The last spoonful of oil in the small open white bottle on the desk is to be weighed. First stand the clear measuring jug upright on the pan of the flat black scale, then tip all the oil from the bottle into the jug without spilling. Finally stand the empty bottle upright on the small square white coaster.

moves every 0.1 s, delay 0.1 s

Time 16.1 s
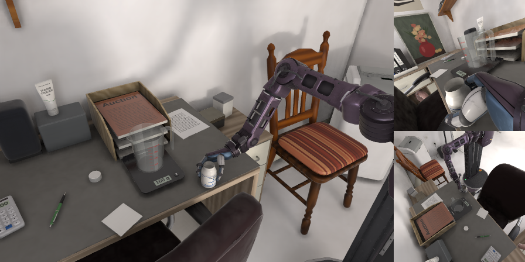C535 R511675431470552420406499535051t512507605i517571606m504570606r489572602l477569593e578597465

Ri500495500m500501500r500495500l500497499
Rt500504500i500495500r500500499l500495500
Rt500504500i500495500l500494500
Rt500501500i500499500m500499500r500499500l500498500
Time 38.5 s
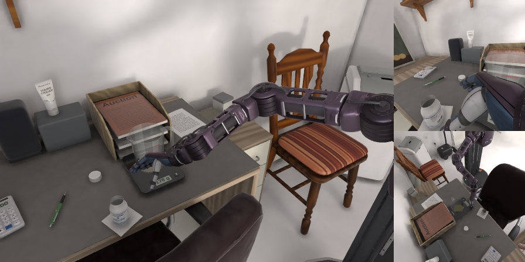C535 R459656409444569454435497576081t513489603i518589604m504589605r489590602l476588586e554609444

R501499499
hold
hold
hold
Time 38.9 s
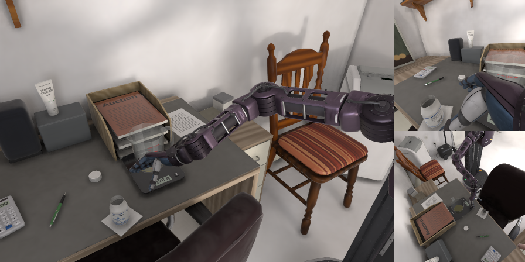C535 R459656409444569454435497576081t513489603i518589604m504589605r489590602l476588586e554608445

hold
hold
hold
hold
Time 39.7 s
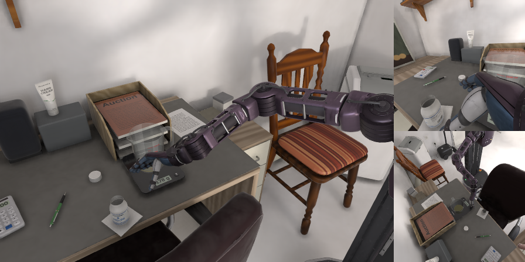C535 R459656409444569454435497576081t513489603i518589604m504589605r489590602l476588586e554608445

hold
hold
hold
hold
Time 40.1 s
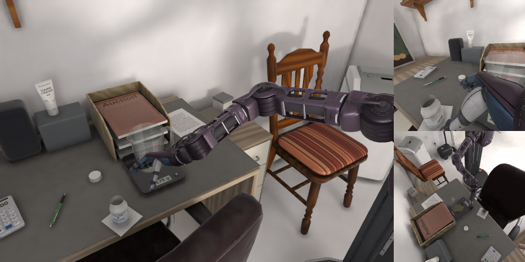C535 R459656409444569454435497576081t513489603i518589604m504589605r489590602l476588586e554608445

hold
hold
hold
hold
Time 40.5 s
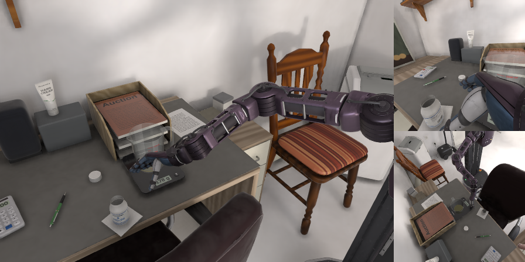C535 R459656409444569454435497576081t513489603i518589604m504589605r489590602l476588586e554608445

hold
hold
hold
hold
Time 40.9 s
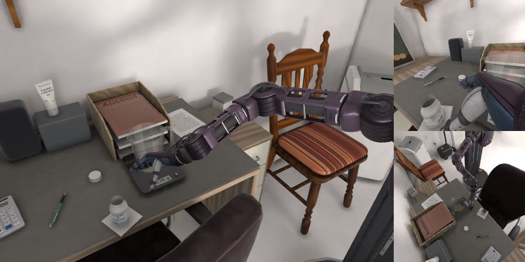C535 R459656409444569454435497576081t513489603i518589604m504589605r489590602l476588586e554608445

hold
hold
hold
hold
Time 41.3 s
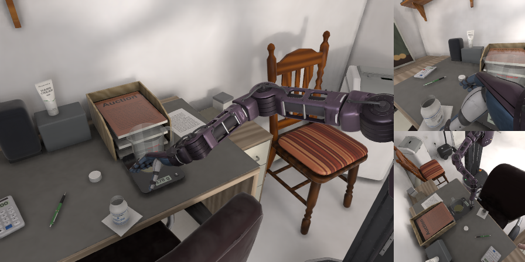C535 R459656409444569454435497576081t513489603i518589604m504589605r489590602l476588586e554608445

hold
hold
hold
hold
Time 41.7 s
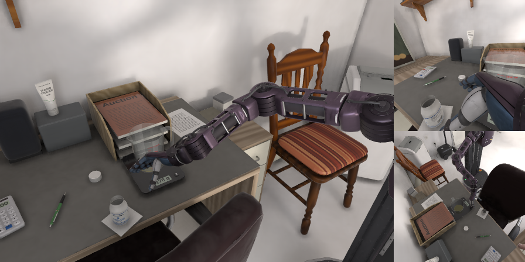C535 R459656409444569454435497576081t513489603i518589604m504589605r489590602l476588586e554608445

done
